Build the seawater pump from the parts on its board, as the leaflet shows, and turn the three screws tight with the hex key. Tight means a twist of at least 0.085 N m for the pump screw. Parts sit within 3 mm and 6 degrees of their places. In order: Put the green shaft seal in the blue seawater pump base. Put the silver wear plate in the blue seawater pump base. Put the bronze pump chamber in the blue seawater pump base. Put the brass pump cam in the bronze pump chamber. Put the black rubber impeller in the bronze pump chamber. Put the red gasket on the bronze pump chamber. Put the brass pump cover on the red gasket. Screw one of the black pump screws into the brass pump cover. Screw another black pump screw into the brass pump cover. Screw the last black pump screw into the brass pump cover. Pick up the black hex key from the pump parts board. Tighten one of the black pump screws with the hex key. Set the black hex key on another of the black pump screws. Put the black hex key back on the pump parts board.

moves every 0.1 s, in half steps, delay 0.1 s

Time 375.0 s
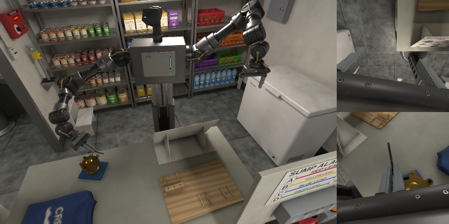C539 R379711420574560471462502407005e330641500 L609637470500600500400500497110e613552531

B500500503
B499500512
B498500524
R504498500 L503500503 B498500537
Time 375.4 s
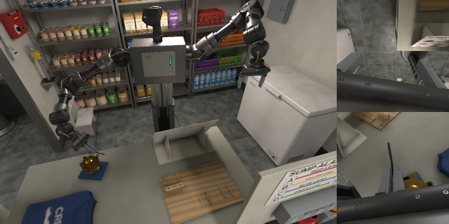C539 R382711418575560472464502407005e331641499 L610637473500600500400500495110e613552533

B498500548
R506498499 B497500559
L503502503 B496500566
B495500572
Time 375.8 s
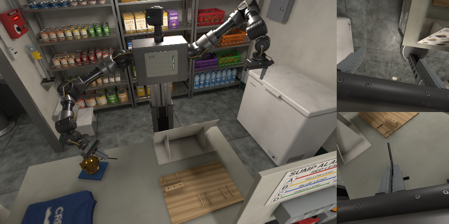C539 R405711407578560484479502402005e341641480 L622637496500600500402500480110e616552553

B495500575
R501498502 B495500578
L499498503 B495500577
B495500574
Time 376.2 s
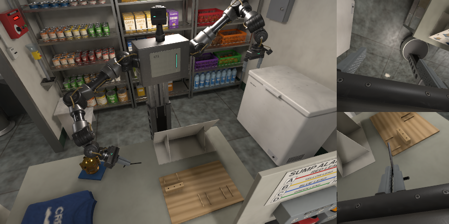C539 R441711397580560502501502400005e361641454 L632637532500600500409500458110e613552586

B495500571
B496500563
R497500499 B496500554
L499500498 B497500543
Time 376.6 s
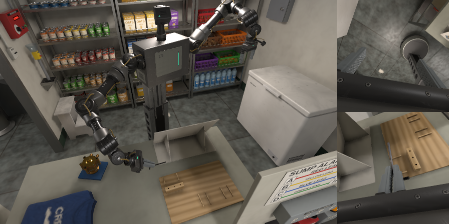C539 R477711395577560519523502403005e390641431 L634637569500600500420500440110e602552621

L498500496 B498500532
R497500499 B499500519
R497500497 L500498496
R495500498 L500498496
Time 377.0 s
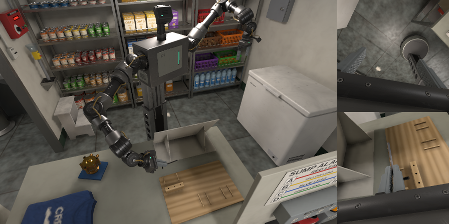C539 R488711396576560524529502404005e399641426 L633637580500600500425500434110e598552630

hold
hold
hold
hold
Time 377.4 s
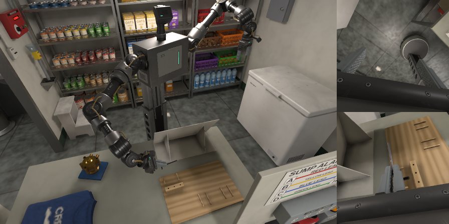C539 R487711395576560524529502404005e398641426 L633637579500600500424500435110e598552629

hold
hold
hold
R498508501501500502500
R499520503502500506500
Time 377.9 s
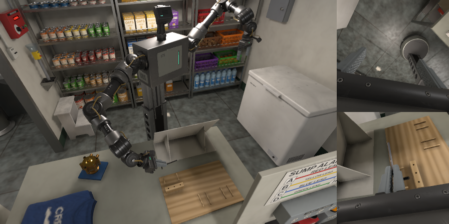C539 R487711396576560524529502404005e398641426 L633637579500600500424500435110e598552629

R502540504507498510500
R503558507508498514500
R502574510510498518500
R500582511511498519500
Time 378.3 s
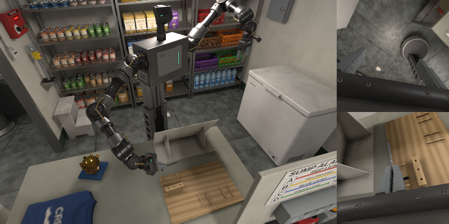C539 R487718396572563527530507405005e403644425 L633637579500600500424500435110e598552629

R501584508511498519500
R501580508511498519500
R501564508508498518500
R501550506506498513500
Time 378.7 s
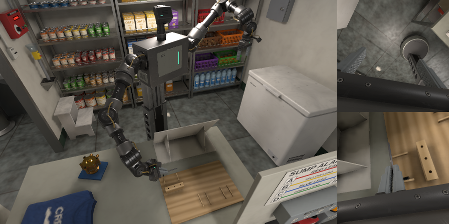C539 R487734398564570533529518406005e417649423 L633637579500600500424500435110e598552629

R499536503503500507500
R500528500
R500524500
R498524501
